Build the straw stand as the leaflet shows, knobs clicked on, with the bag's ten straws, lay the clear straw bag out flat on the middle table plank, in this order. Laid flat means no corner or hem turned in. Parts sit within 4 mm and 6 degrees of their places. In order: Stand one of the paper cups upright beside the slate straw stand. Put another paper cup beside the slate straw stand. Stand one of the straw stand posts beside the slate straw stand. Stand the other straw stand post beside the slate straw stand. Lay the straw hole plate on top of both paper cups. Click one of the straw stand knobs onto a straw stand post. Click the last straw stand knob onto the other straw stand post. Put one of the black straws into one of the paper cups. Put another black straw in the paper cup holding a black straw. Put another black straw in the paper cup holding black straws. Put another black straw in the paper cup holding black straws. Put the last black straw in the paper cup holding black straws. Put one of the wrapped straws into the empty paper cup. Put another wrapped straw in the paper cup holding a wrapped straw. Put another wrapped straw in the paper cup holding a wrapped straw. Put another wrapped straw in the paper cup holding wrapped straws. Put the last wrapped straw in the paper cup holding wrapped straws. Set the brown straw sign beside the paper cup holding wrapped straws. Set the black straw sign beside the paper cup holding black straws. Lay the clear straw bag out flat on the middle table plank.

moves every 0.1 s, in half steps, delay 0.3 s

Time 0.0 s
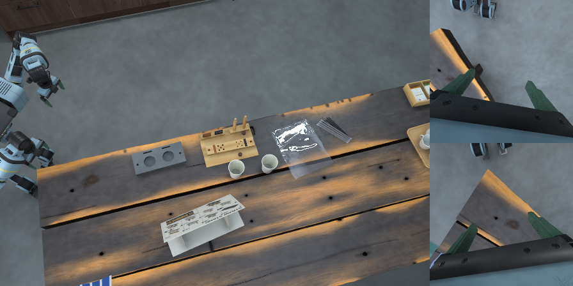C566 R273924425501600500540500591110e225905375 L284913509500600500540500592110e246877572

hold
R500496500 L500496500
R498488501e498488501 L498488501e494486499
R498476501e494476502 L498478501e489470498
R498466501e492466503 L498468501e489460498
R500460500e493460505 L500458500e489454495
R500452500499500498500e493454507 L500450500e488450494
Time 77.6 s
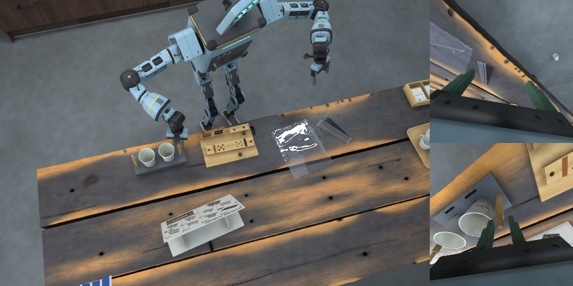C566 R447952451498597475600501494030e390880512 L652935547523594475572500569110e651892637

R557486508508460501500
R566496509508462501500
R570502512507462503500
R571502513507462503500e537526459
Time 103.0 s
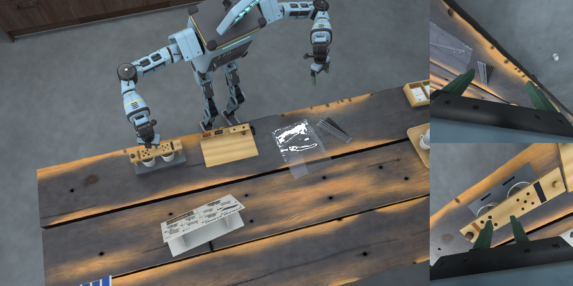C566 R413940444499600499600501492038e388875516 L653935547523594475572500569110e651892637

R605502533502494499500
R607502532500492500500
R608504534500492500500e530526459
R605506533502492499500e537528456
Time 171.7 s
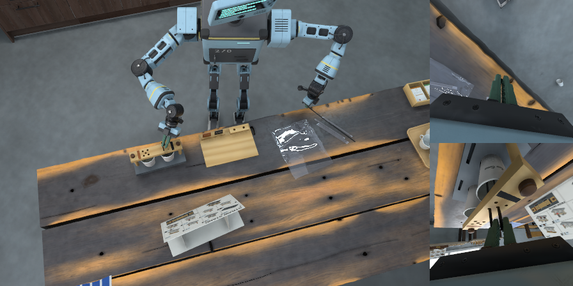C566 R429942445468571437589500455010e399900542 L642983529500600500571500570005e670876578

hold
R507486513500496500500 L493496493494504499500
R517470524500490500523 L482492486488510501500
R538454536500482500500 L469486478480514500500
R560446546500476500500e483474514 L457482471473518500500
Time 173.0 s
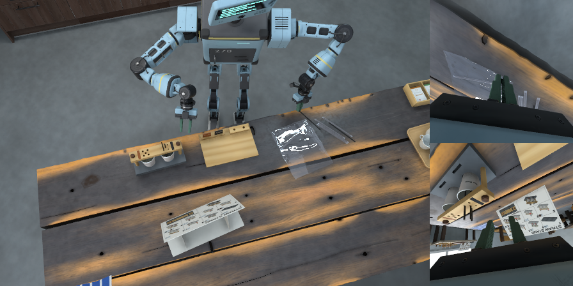C566 R461923460492571430599500489033e399895540 L624974516494592462588523543005e670874579

R605468526502472499500 L448478468470522502500
R605462526499472498500 L447474467470522502500
R605466526500472500500e553484457 L448476468468522501500
R605466526500472500500e559480458 L448474468468522501500
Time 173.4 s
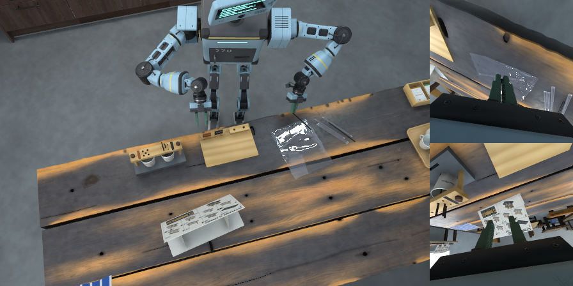C566 R484916465506571430600501509033e408893531 L613968509486582444593530522005e670881582

R605466526500472500500e561482461 L447474471470522502500
R605464526502472499500e565482463 L447474471470522502500
R605464526502472499500e567480467 L447476471468522501500
R605464526499474498500e569478470 L446474470468522501500
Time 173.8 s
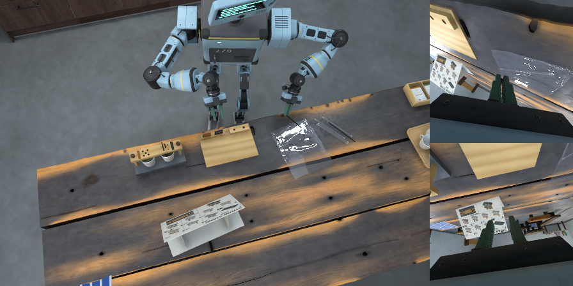C566 R506909471521571432596501530033e419890522 L602963502475567430594533499005e670893585

R604464529499474498500 L447474471470522502500
R603468527500472500500 L449474473470522502500
R602464525500472500500 L447474474470522502500
R597466526500474500500 L447474474471522501500
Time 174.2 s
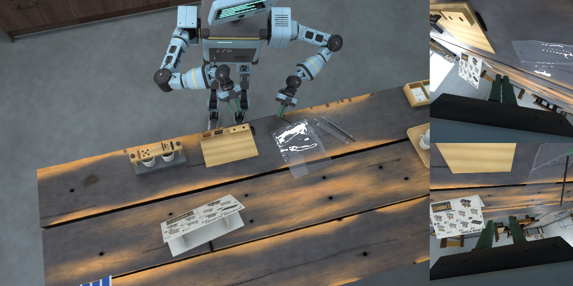C566 R529901477534571438588500548033e434885515 L590957496463550422592531476005e666905588

R578472523499480498500 L447472474470522499500
R556482516499484498500 L447472474468522501500
R534488510502490499500e523488498 L448474476470522502500
R520492503502494499500 L448474476470522502500
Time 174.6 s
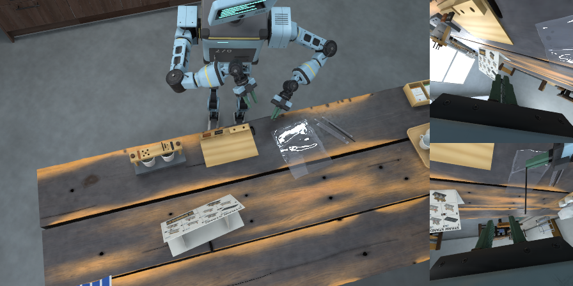C566 R550894483545571446577501564033e450881511 L579952490449532420586524455005e662917587

R510496503 L449474477471520501500
L450476479473520500500
R500500500 L461480484478516501500
L472486488484512502500
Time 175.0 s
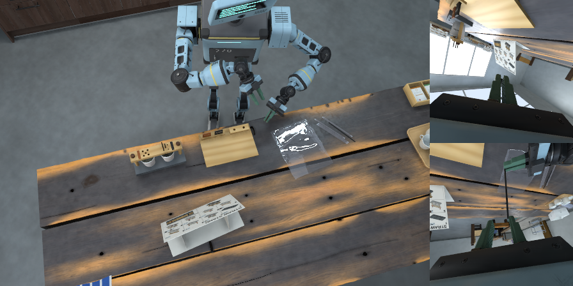C566 R557891485549571449572500569033e457879510 L567946485436513424577512437005e655927584

L484492492490508500500
L492496496494504499500
L496498498497502500500
hold
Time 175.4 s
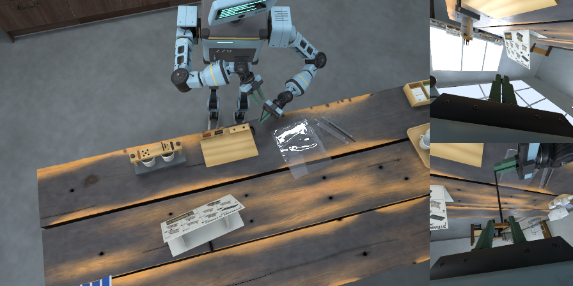C566 R557891485549571449572500569033e457879510 L560942481429502430570502429005e650933579

hold
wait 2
R507508493500500500488
R514518485
R516528478 L500500500
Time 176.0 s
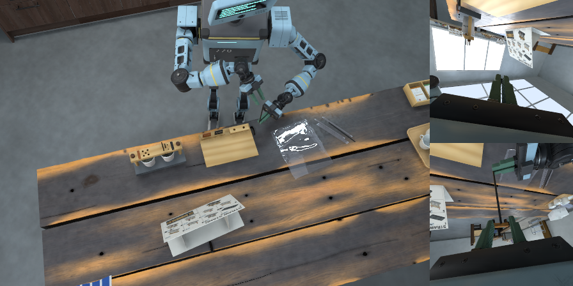C566 R557891485549571449572500569033e457879510 L559942481428501431569500428005e649934577

R520530476
R518524480
R511518485
hold
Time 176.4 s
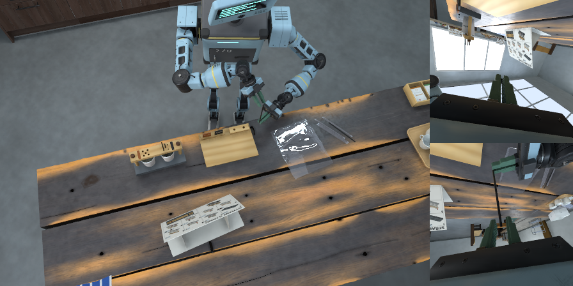C566 R559895482549571449572500569021e459881510 L559942481428501431569500428005e649934577

R502502499
hold
R500500500500500500480
hold
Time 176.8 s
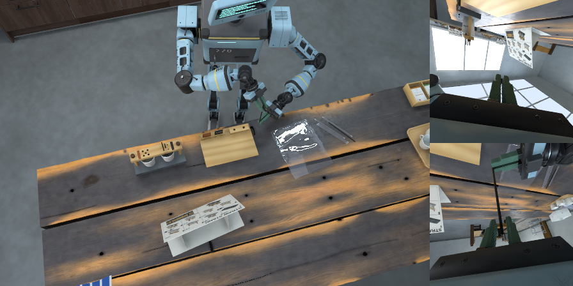C566 R562899478549571449572500569021e461883510 L559942481428501431569500428005e649933577

hold
hold
hold
R500500500498500501500
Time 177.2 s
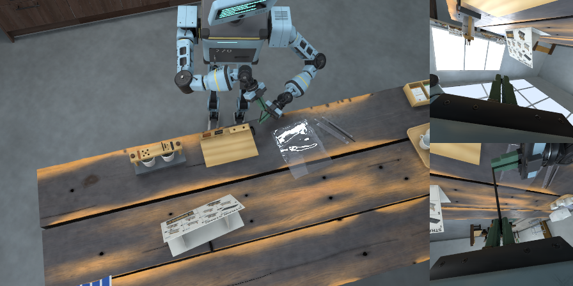C566 R562899479549571449572500569006e461883510 L559941481428501431569500428005e649933577

hold
hold
L500500500500500500521
hold
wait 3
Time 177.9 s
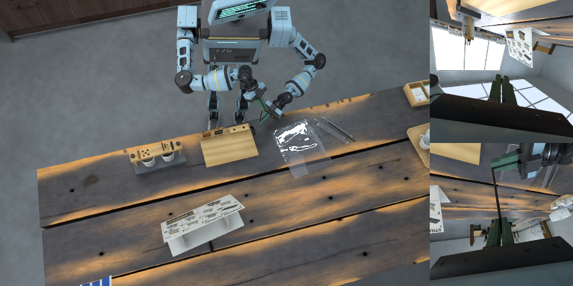C566 R562899479549571449572500569005e461883510 L559941481428500431569500428005e649934577

hold
R490500497500502500500 L506500505
R472500495500508500500 L517500517
R443500492500518500500 L527500525504498499500
R413500486500528500500e441498503 L536504526512492499500
